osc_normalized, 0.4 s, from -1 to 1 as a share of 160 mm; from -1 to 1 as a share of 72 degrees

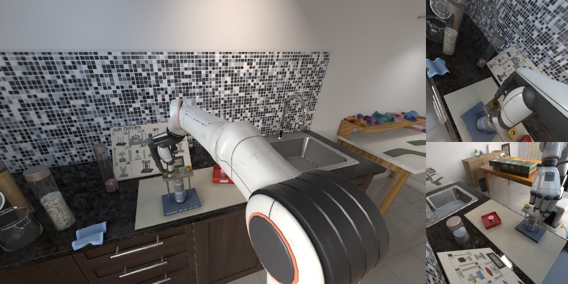R 628 191 196, 0 -1 -100, 84 54 -1, 21, tips 21 37 177, 22 97 178, 9 61 105, -14 57 94, -30 55 85. Camera 30 136 618, 86 -20 -46, -23 -97 0

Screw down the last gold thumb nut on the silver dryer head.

[-0.001, 0.001, -0.005, 0.001, 0.002, 0.333, 0.70, 0.000, 0.000, 0.000, 0.000, 0.000, 0.000, 0.000, 0.000, 0.000, 0.000, 0.000, 0.000, 0.000, 0.000, 0.000]
